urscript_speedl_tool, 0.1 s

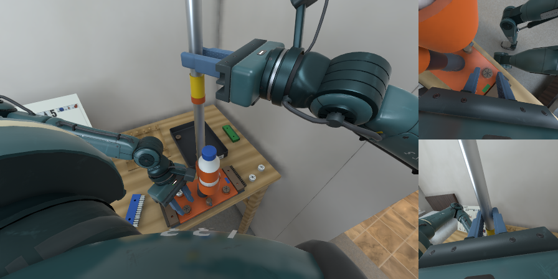R -22 107 287, -83 3 56, 56 0 83, 21. L -73 511 226, 34 91 -22, -53 0 -85, 36. Base. Head 32 46. Camera 566, 0 72 70, 100 0 0

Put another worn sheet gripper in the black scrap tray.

speedl(in_tool([0.000, 0.000, 0.000, 0.00, 0.00, 0.00]), a=5) # right
rq_move(255) # right
speedl(in_tool([-0.009, -0.005, 0.045, 0.00, 0.00, 0.00]), a=5) # left
rq_move(170) # left
set_base([0.000, 0.000, 0.00])
set_head([0.00, 0.00])
